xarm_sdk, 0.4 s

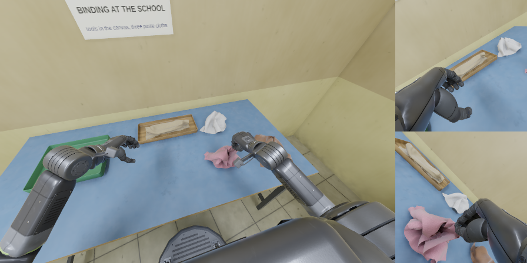R 396 -304 142, 31 -7 -95, 95 11 31, 0, tips 15 43 124, 21 51 125, 3 51 125, -13 47 122, -27 49 110. L 445 140 202, 10 -33 -94, -96 21 -17, 50, tips 15 -14 125, 21 -79 125, 4 -79 125, -12 -80 122, -28 -82 109. Base. Camera 68 -22 664, 66 -19 -73, -27 -96 0
right.set_servo_cartesian([396.5, -304.1, 141.6, 162.1, 5.8, 94.6])
right.set_gripper_position(0)
right.move_thumb(15.0, 42.5, 123.9)
right.move_index(21.0, 50.5, 125.5)
right.move_middle(3.3, 51.3, 125.5)
right.move_ring(-12.5, 46.7, 121.5)
right.move_little(-27.1, 49.3, 109.6)
left.set_servo_cartesian([445.3, 140.4, 202.0, -169.5, -17.4, -105.2])
left.set_gripper_position(445)
left.move_thumb(14.9, -14.0, 124.7)
left.move_index(21.0, -79.0, 125.3)
left.move_middle(4.1, -79.5, 125.4)
left.move_ring(-12.4, -79.9, 121.8)
left.move_little(-27.8, -81.8, 109.0)
base.move(0.0, 0.0, 0.0)

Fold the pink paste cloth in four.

right.set_servo_cartesian([407.2, -284.9, 199.7, 158.9, 5.2, 96.3])
right.move_thumb(16.7, 55.9, 119.1)
right.move_index(20.4, 42.5, 122.4)
right.move_middle(4.4, 46.2, 123.9)
right.move_ring(-12.5, 47.3, 121.5)
right.move_little(-27.1, 49.2, 109.6)
left.set_servo_cartesian([445.2, 140.5, 202.1, -169.5, -17.4, -105.2])
left.set_gripper_position(449)
left.move_thumb(15.0, -13.5, 124.5)
left.move_index(21.0, -78.6, 126.0)
left.move_middle(4.4, -79.4, 125.2)
left.move_ring(-12.0, -79.6, 121.4)
left.move_little(-27.4, -82.0, 109.1)
